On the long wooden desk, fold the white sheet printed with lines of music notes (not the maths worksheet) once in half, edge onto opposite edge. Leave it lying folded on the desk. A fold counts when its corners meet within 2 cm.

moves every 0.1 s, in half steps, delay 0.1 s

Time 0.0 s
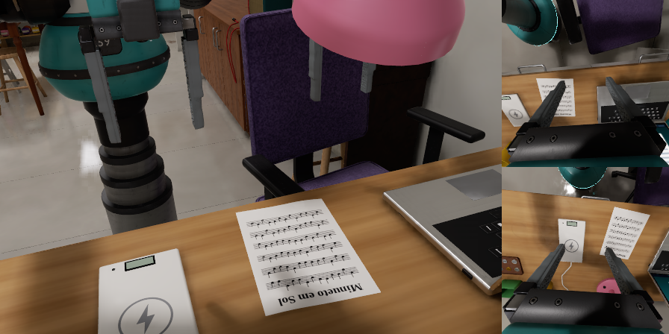C530 R474548349500600499596500530080e407497353 L537560403501600500595499530080e544502470

hold
L492504490500516500500
L482508472500542500500
L476514458500556500500e522632430
L472516452500556500500e513622420
L468516448500556500500e503580420
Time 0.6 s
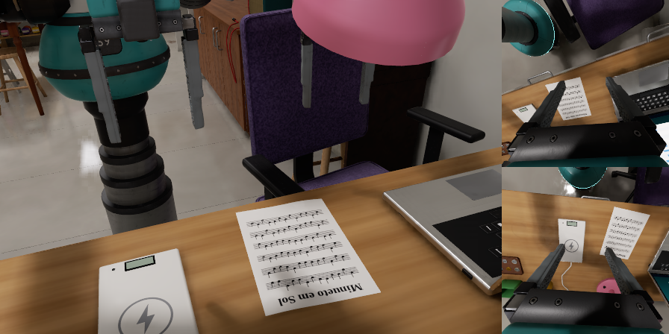C530 R474548349500600499596500530080e407497353 L533562397500600500600500500080e547518462

L464520444500560500500e499544426
L462526440500562500500e496524432
L464530440498562500500e494510438
L464534442498564500500e494506446
L466538446498564500500e492502448
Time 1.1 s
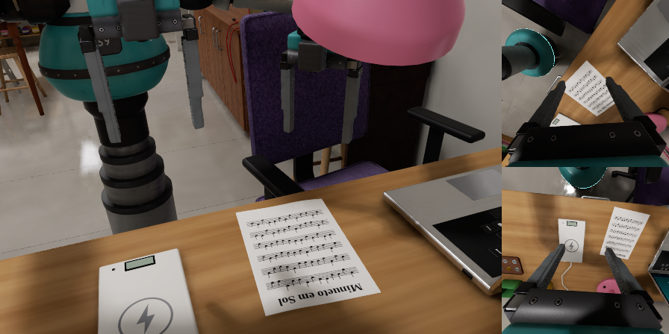C530 R474548349500600499596500530080e407497353 L523570380500600500581500441080e546530439

L470542448500564500500e488512450
L472548450500564500500e484522452
L474554456498562500500
L480560464498562500500
L486560472498556500500
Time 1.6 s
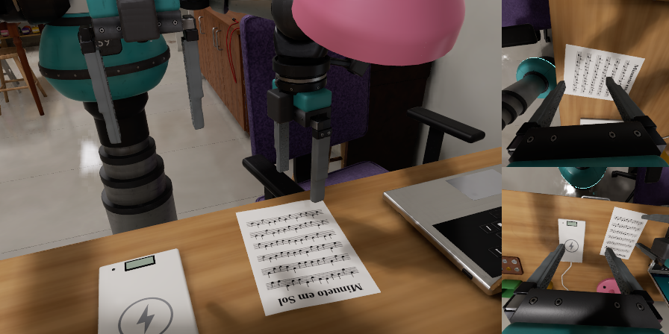C530 R474548349500600499596500530080e407497353 L516583367500600500534500406080e542536428

L492552482500532500500
L496538492500510500500
L498520498
hold
hold
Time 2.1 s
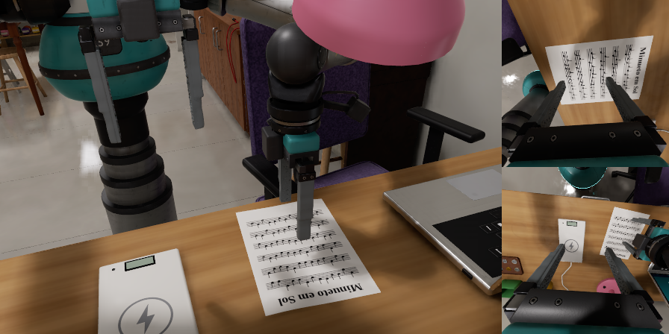C530 R474548349500600499596500530080e407497353 L515592365501600500520500402080e541539426

L500500500
L500506498
L500520494500500502500
L498532490
L498536492
L500532498
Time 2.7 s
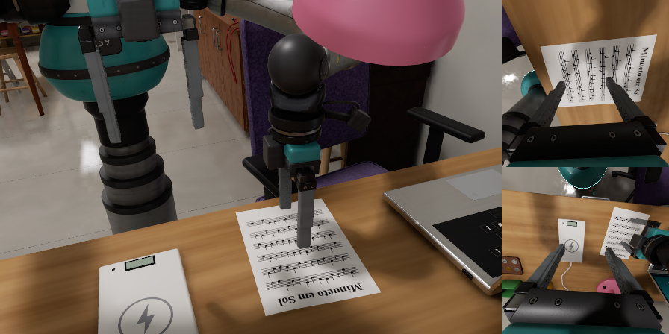C530 R474548349500600499596500530080e407497353 L514597363500600500520500402080e539542426

L500520500
L500514502
L500512502500500500500
L500510502
hold
L500508502
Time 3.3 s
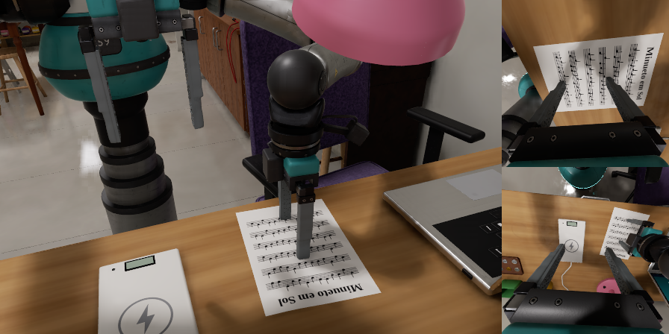C530 R474548349500600499596500530080e407498353 L514599363500600500520500402080e539542426

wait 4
L500508502502500498500
hold
L500508502502500500490
L500508502502500502490
L500508502502500500490
hold
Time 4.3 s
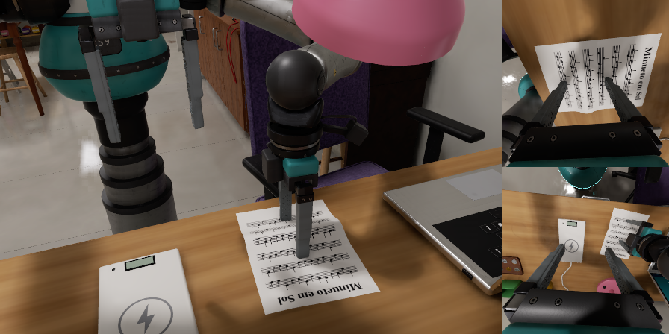C530 R474548349500600499596500530080e407497353 L514599363500600500520500402070e539542425

L500508504502500500503
hold
hold
hold
hold
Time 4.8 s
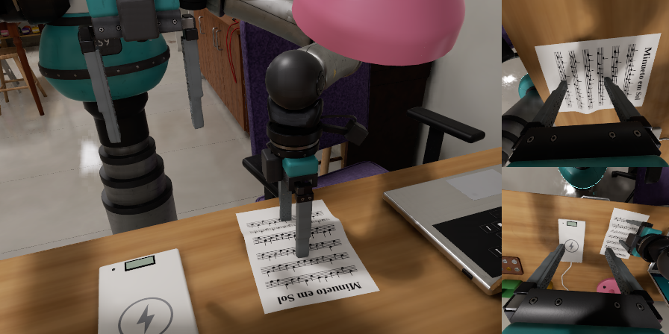C530 R474548349500600499596500530080e407497353 L514599363501600500520500402073e539542425

hold
L500508502502498500490
hold
L500508502502500500492
hold
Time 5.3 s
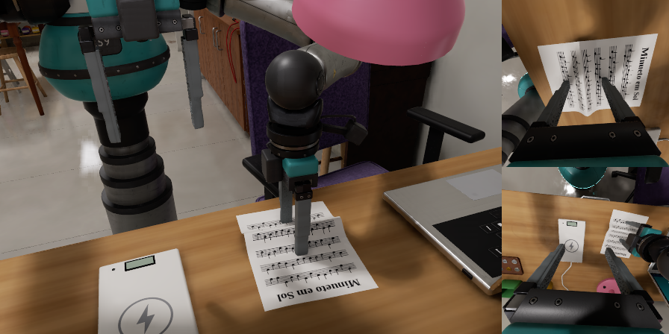C530 R474548349500600499596500530080e407497353 L514599363501600500520500402059e539542425

hold
hold
L500508504502500502490
L500508504502500502490
L500508504502500500500
hold
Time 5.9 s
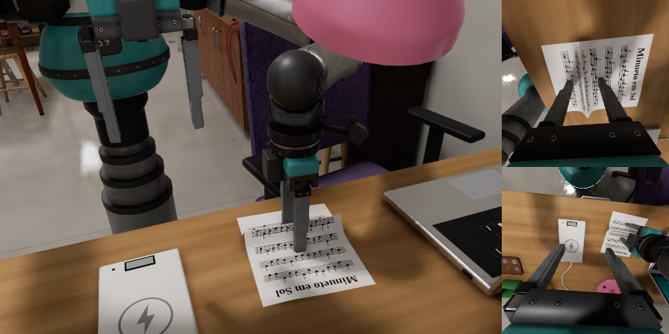C530 R474548349500600499596500530080e407497353 L514599363500600500520500402050e539542425

L500506502502500500490
L500504502502500500490
L500500504502500500490
L500496504502500500490
L502490502500500500490
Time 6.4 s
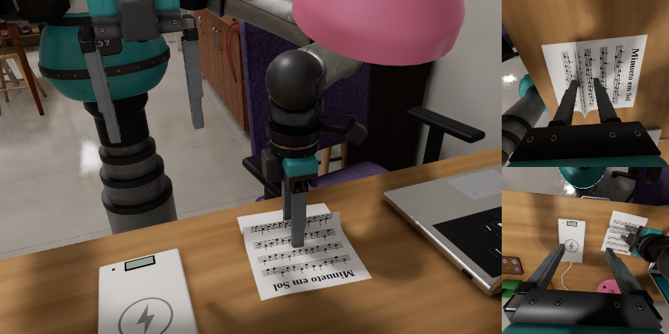C530 R474548349500600499596500530080e407498353 L514599364501600501520501402030e539542425

L500486498500500500490
L500486500500500500490
L500484500500500500490
L500484500500500500494
L500490500500500500495
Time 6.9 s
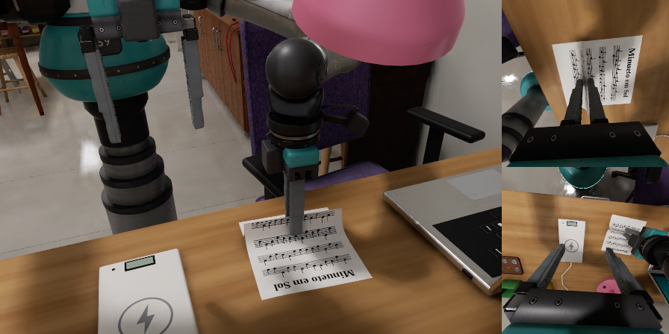C530 R474548349500600499596500530080e407497353 L515595363501600501520501402002e540541425

hold
hold
L500498500500500500518
L500498500500500500540
L500496500498500500540
L500492500500500500540
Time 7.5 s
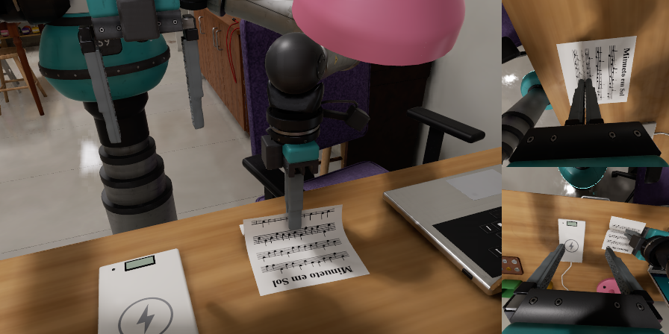C530 R474548349500600499596500530080e407497353 L514594363501600500520500402002e540540425

L500488500500500500540
L500486498500500500540
L502482498500500500540
L502480492500500500540
L504482478500500500540
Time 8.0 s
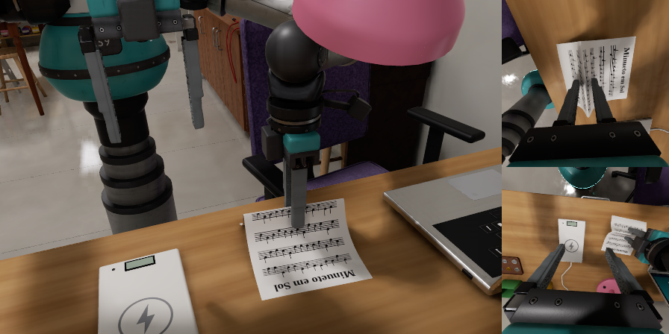C530 R474548349500600499596500530080e407497353 L515590363501600500520500402032e540539424

L506488464500502500540
L508494454500502500539
L508500452500500500500
L506506462
L504508474
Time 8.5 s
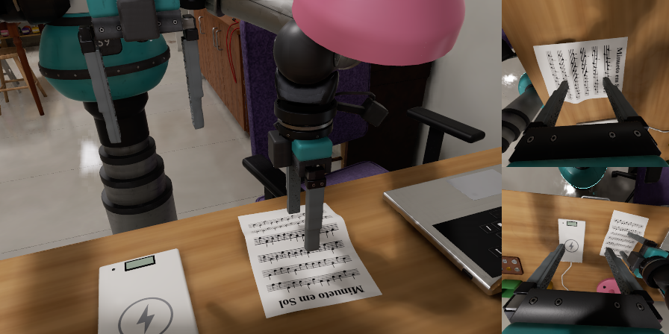C530 R474548349500600499596500530080e407497353 L517588353500600501520500402073e537539417

L504506488
hold
L500500500
hold
L500504498
L502522494502500502500
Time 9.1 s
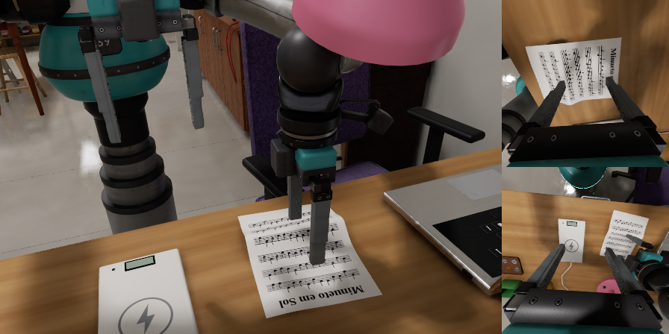C530 R474548349500600499596500530080e407497353 L517590350501600500520500402080e535539414

L502542490
L500546492502500500500
L500540496
L500532498
L500524500
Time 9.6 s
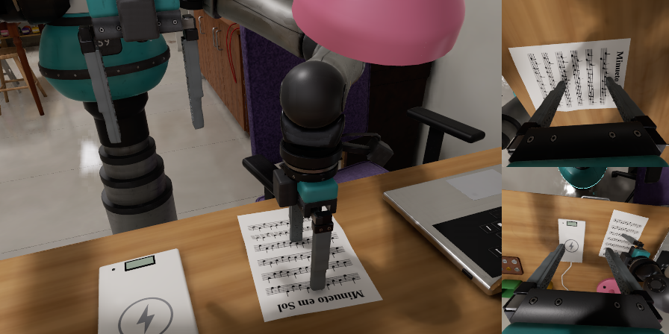C530 R474548349500600499596500530080e407497353 L518599348500600501520501402079e533543413

L500520502
L500516502
L500512502
L500510502504500502490
L500510502504500502490
L500508502502500500490
hold
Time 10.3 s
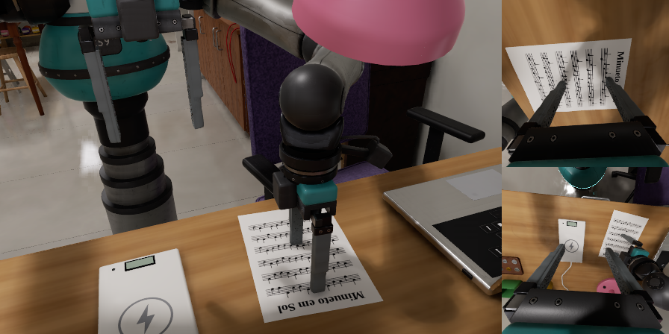C530 R474548349500600499596500530080e407498353 L517599348500600500520500402079e533543413

hold
hold
hold
L500508504504500502503
hold
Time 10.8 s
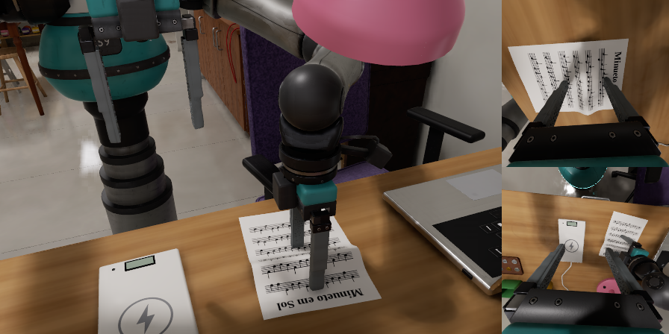C530 R474548349500600499596500530080e407497353 L518599348501600500520500402072e533543413

hold
L500508502502500500500
L500508502502500500507
L500508502502500500500
L500508502502500498500
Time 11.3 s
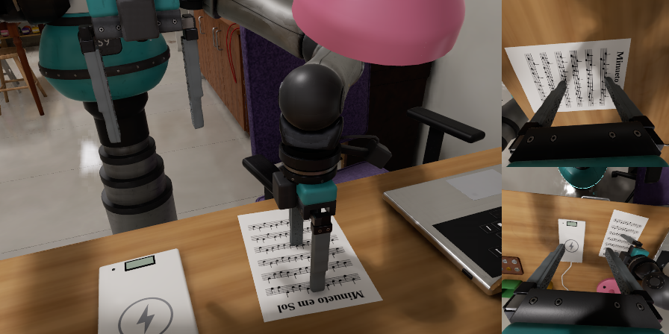C530 R474548349500600499596500530080e407497353 L517599348501600500520500402079e533543413

hold
hold
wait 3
L500508502500500500500
hold
L500508502500500502500
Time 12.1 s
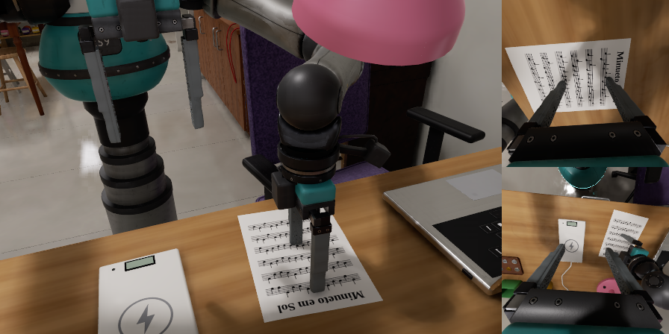C530 R474548349500600499596500530080e407497353 L517599348501600500520500402079e533543413

hold
L500508502500500500490
L500508502500500500490
hold
L502508502500500500503
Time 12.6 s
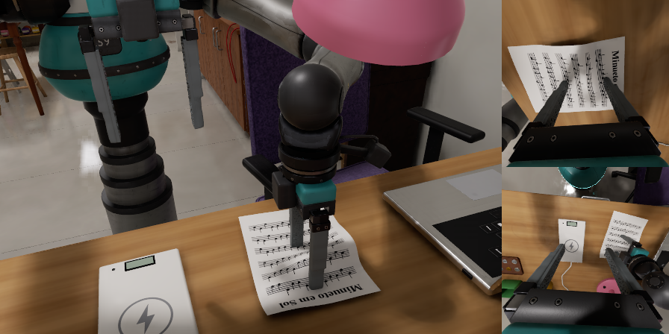C530 R474548349500600499596500530080e407497353 L517599348501600500520500402070e533543414

hold
hold
hold
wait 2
R508518498512526494500
R516538494522550486500
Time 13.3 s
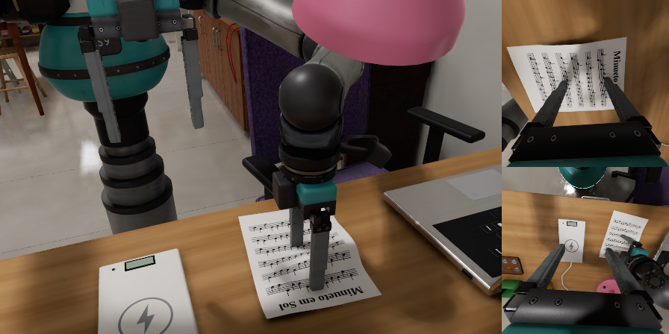C530 R475549349502600502597498523080e407499352 L517599348501600500520500402073e533543413

R524552490526560484500
R530556492528560484500
R534558492528560484500
R534558490526560484500
R536558490526560484500
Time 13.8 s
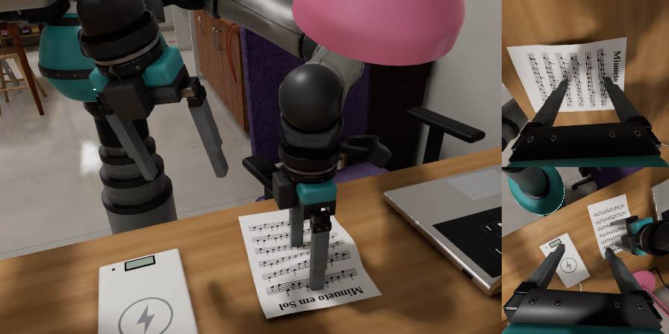C530 R482564347524595521592485465080e403512350 L517599348501600500520500402073e533543413

R538556490526560484500
R540554490526560484500
R542554492528560482500
R542554494528562482500
R540552494526562484500
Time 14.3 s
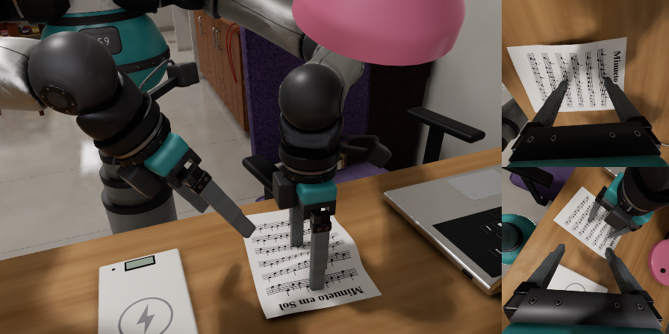C530 R493579344551583522556488418080e398527350 L517599348501600500520500402073e533543413

R542552498526560484500
R542550498524556484500
R534542498516536490500
R526532502
R514518500
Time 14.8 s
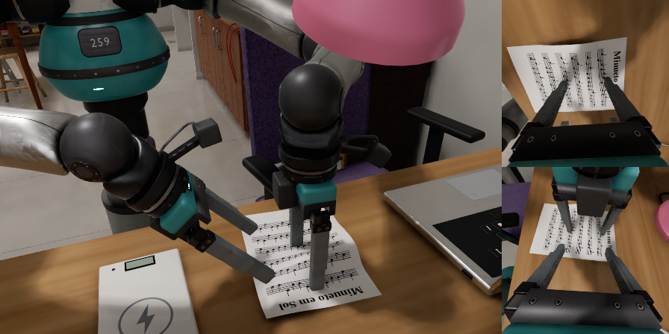C530 R503591344566574513520500402080e398537352 L517599348501600500520500402073e533543413

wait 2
R500500500
R502502500
R506516500
R510530500
R510532500
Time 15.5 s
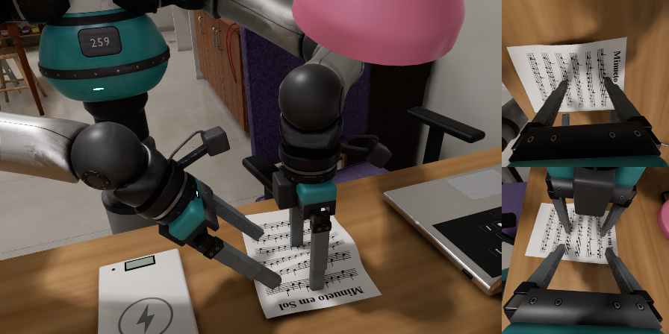C530 R504594344566574513520500402080e400539353 L517599348501600500520500402073e533543413

R508526500
R504518500
R502512502
R500514502
hold
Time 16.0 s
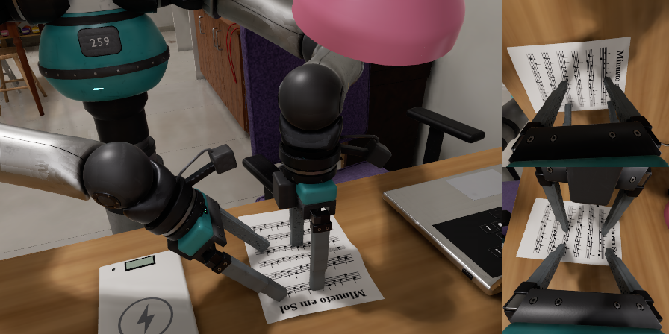C530 R505597344566574513520500402080e402541354 L518599348501600500520500402073e533543413

R500512502
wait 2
R500512502500500504495
L500508502500500500494
hold
R500510502502500502497
hold
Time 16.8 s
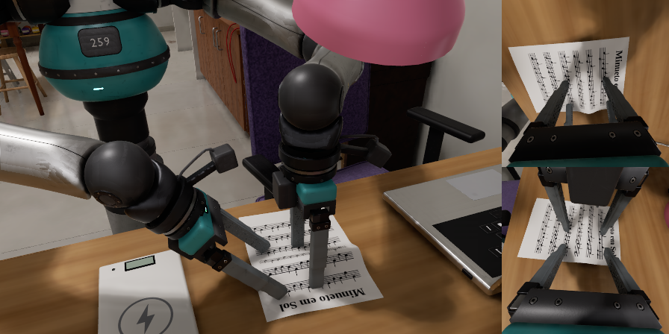C530 R505597344566574513520500402072e402540354 L518599348501600500520500402067e533543413

R500512502500500502497 L500508500500500500497
hold
R500510502502498502497 L500508500500500500496
hold
R500512502500500502500
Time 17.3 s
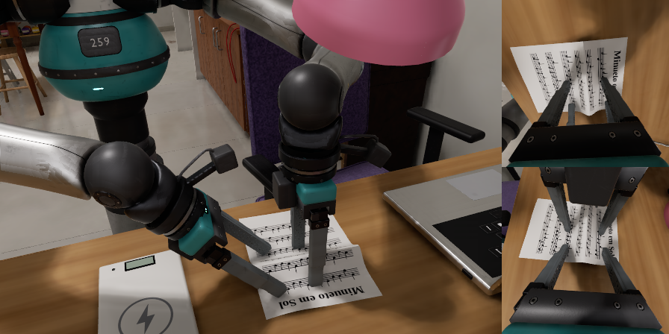C530 R505597344566574514520500402066e402541354 L518599348501600500520500402061e533543413

hold
hold
hold
R500510502500500502490 L500508500500500500490
hold
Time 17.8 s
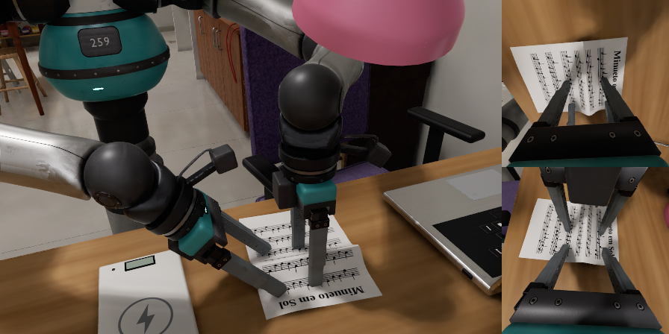C530 R505597344566574513520500402066e402541354 L518599348501600500520500402061e533543413

hold
hold
R498510502502500502503
R494500500502500504500
R484486500502498504524
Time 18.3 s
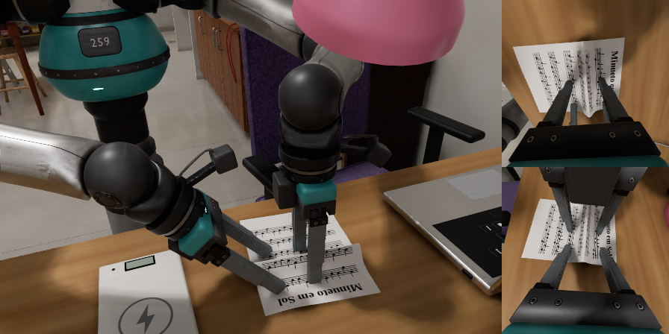C530 R505597344566574514520500402059e402541354 L518599348501600500520500402051e533543413

R464466492
R444448488
R428440484
R420438483
R416440481
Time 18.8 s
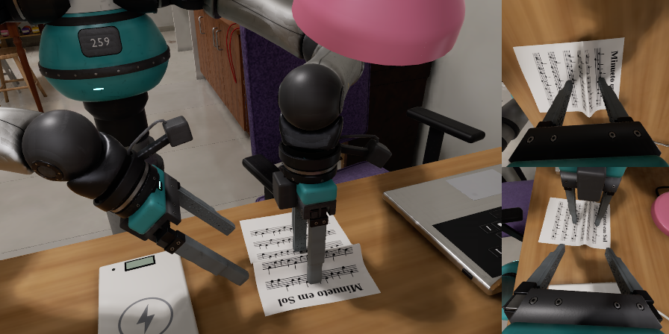C530 R489584341565575514520501402080e386533351 L518599348501600500520500402051e533543413

R418444481
R432458486
R452470490
R474484496500500502500
hold
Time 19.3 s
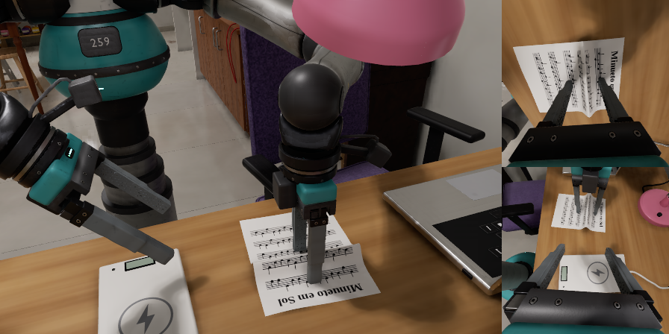C530 R473574338565575514520501402080e371528352 L518599348501600500520500402051e533543413

hold
R502502498
L500508500500500500490
L500506500500500500490
L500502500500500500490
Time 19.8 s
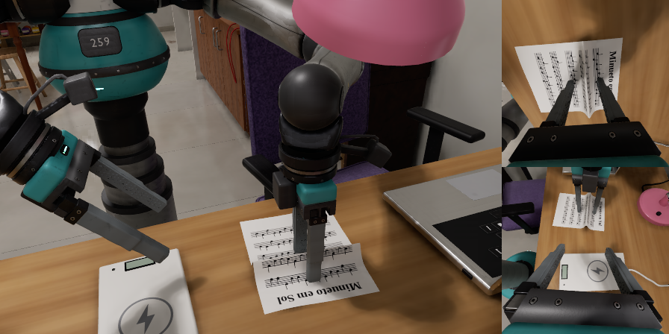C530 R473574338565575514520501402080e371528352 L518599348501600500520500402041e533543413

L500498500500500500490
L500492500500500500490
L500488500500500500490
L500486500500500500490
L500484500500500500490
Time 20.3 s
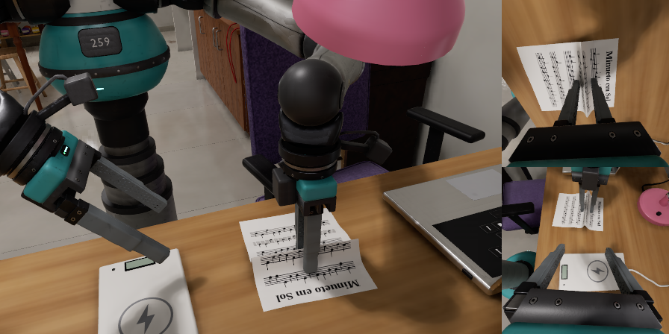C530 R474574338564575514520501402080e371528352 L518597348501600500520500402016e533542413

L500482500500500500492
L500488500500500500494
hold
hold
L500496500498500500500
L500476502488500500500
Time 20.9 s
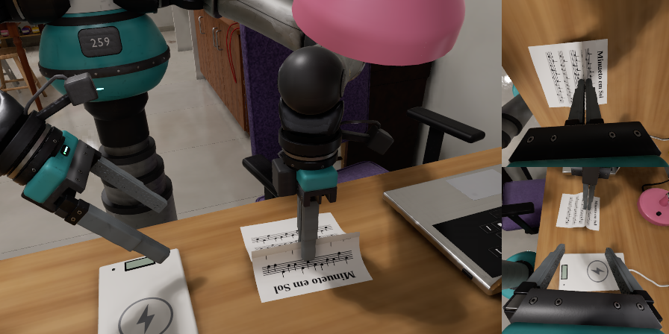C530 R474574338564575514520501402080e371528352 L518595348501600500520500402002e534541413

L500452506478500498500
L498434512472500496500
L498424514470500494500
L498426516470500494500
L498434518472500496500
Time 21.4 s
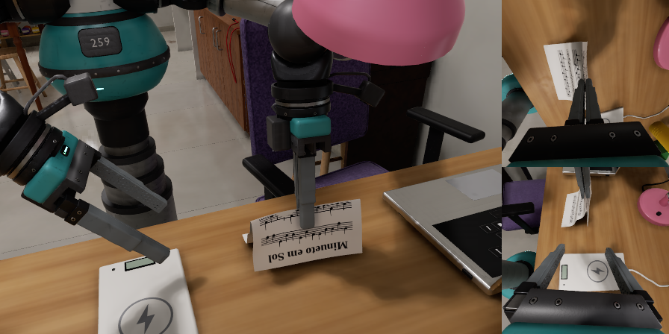C530 R474574338565575514520501402080e371528352 L517579351505597478519477405002e541536426

L496452516480500498500
L496468512486500498500
L498486508
L500496504498500500500
hold
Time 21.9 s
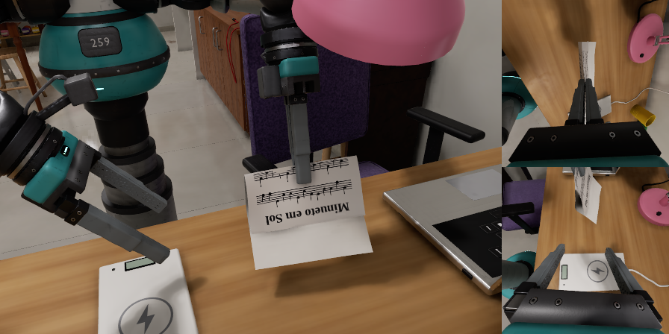C530 R474574338565575514520501402080e371528352 L516570354507593464519463409002e544533432

hold
hold
hold
hold
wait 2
L498518510
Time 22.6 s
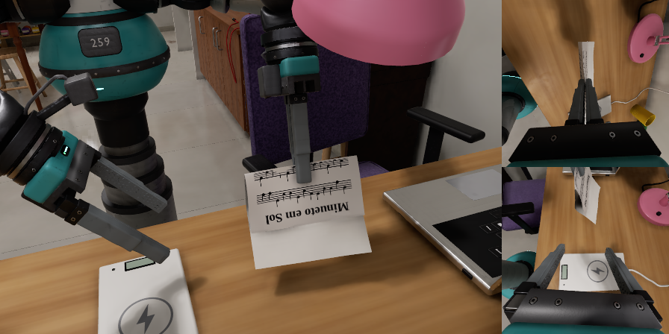C530 R474574338564575514520501402080e371528352 L516570354507593464519463409002e544533432

L496536522
L494550538502500500500
L490556550506500500500
L488558558512500502500
L488554558518500502500
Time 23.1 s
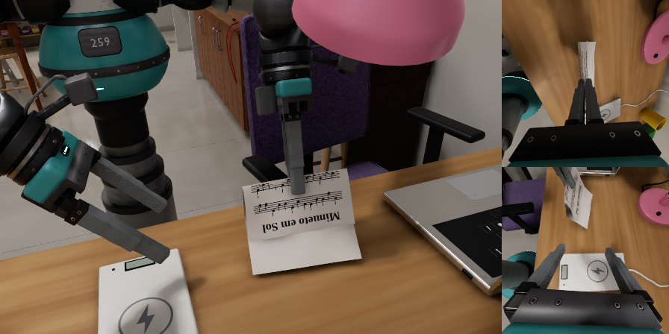C530 R474574338565575514520501402080e371528352 L514581363507594467519466408002e545535441

L490546554520500504500
L492536546518500504500
L494526532514500504500
L496518520510500502500
L498510510506502500500
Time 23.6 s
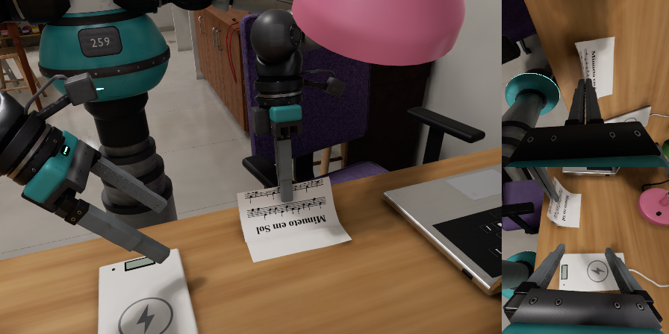C530 R474574338564575514520501402080e371528352 L512591375504598481520481404002e545536444

hold
hold
hold
L502500496504498502510
L502500492508498502526
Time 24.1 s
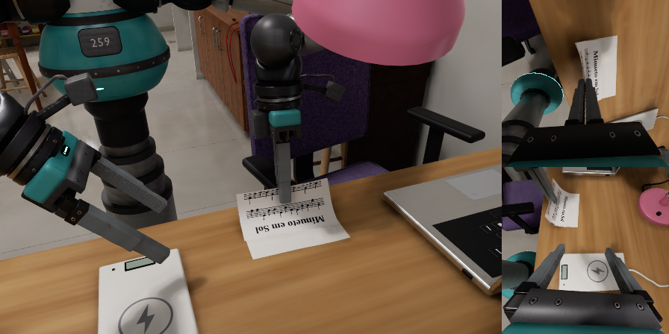C530 R474574338565575514520501402080e371528352 L512592376503599484520484403006e545536443

L502500488510498502500
L502500486510500502531
L502500486508500502500
L502500486504500500531
L502498488502500500500
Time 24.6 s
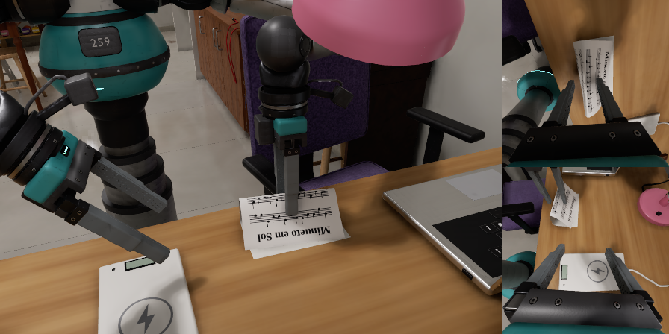C530 R474574338564575514520501402080e371528352 L513592372502600491520491402051e543538436

L502496492500500500529
L502494492
L500490494500500500500
L500482498
L500474500
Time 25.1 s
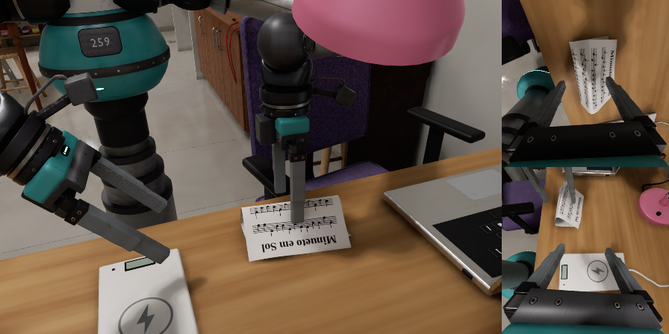C530 R474574338564575514520501402080e371528352 L513590371502600492520492402080e543538435

L500466500
L500462500
L500458500
L500458500
L500474500
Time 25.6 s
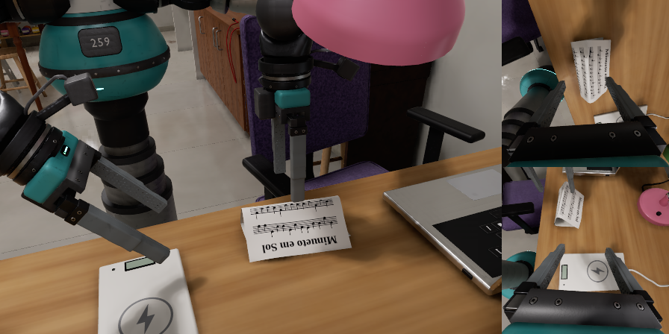C530 R474574338565575514520501402080e371528352 L513579371502600492520491402080e544535433

L500490500
hold
hold
L504494492494532486500
L506488482486566472500
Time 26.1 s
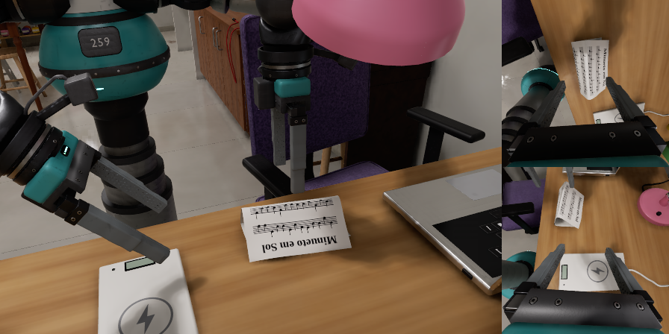C530 R474574338564575514520501402080e371528352 L513578370505599490512489401080e544534432

L506490478484578468500
L506494480484578468500
L504498480484578466500
L504502480484578466500
L504508482484578468500
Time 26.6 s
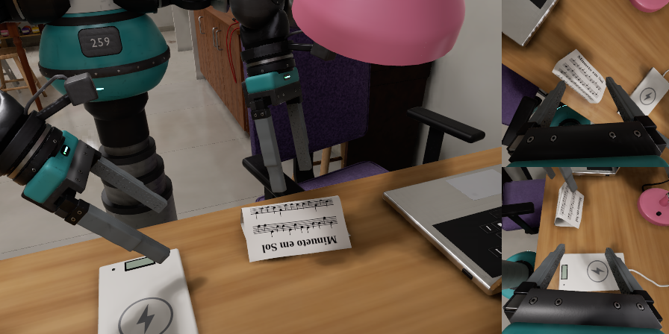C530 R474574338565575514520501402080e371528352 L515576364519592466439484423080e545533436

L504512484484578468500
L502518488484578468500
L502524492486572470500
L500528498490546480500
L498530504
